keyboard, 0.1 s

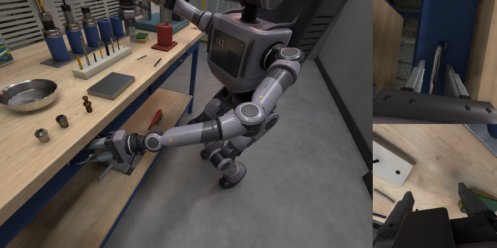R -271 299 1012, 0 100 0, -43 0 90, 94. L -269 463 373, -97 24 -6, -25 -96 11, 42. Camera 1260, 4 66 75, 100 -6 0

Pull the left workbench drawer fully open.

L> x40
